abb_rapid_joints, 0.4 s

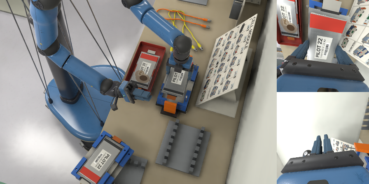R joints 8 -19 85 1 45 -95, 477 -277 213, 92 -15 37, 35 -13 -93, 12. L joints -32 40 56 -1 -95 -58, 572 -94 160, 1 0 -100, 100 -2 1, 90. Torso joints 802. Base. Camera 704 -1035 1677, -16 46 -87, 95 31 -2
T_ROB_R: MoveAbsJ [8.4,-18.8,85.2,1.1,45.5,-95.4], vmax, fine, tool0;
T_ROB_R: g_MoveTo 11.6;
T_ROB_L: MoveAbsJ [-32.4,39.6,55.8,-0.5,-94.9,-58.5], vmax, fine, tool0;
T_ROB_L: g_MoveTo 89.6;
Set_torso [802.0];
Set_base [0.0,0.0,0.0];

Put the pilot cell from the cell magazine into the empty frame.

T_ROB_R: MoveAbsJ [33.1,-11.8,78.6,-22.6,59.2,-74.6], vmax, fine, tool0;
T_ROB_L: MoveAbsJ [-30.7,38.5,49.9,-0.1,-88.4,-60.1], vmax, fine, tool0;
T_ROB_L: g_MoveTo 79.6;
Set_base [0.2,0.0,0.0];
